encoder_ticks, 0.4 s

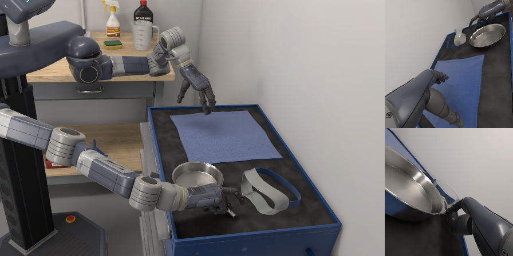R joints -12 84 64 13 2 -51 -86, 804 13 10, 47 34 -82, 42 73 54, 18, tips 20 60 114, 23 76 130, 4 110 125, -9 37 58, -21 38 54. L joints 61 88 -51 97 72 -98 28, 505 310 110, 0 0 -100, -100 0 0, 96, tips 15 12 123, 21 -106 124, 4 -106 125, -13 -107 122, -28 -104 102. Torso joints 491. Camera 1102 -682 740, -43 73 -53, 83 55 8
1914,3007,2774,2199,2073,1466,1072,18,20,60,114,23,76,130,4,110,125,-9,37,58,-21,38,54,2740,3053,1473,3150,2869,938,2364,96,15,12,123,21,-106,124,4,-106,125,-13,-107,122,-28,-104,102,491

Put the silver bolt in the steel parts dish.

1910,3021,2764,2208,2066,1453,1094,3,21,66,110,23,69,129,4,110,125,-9,37,58,-21,38,54,2740,3053,1473,3150,2869,938,2364,96,15,12,123,21,-106,124,4,-106,125,-13,-107,122,-28,-104,102,491
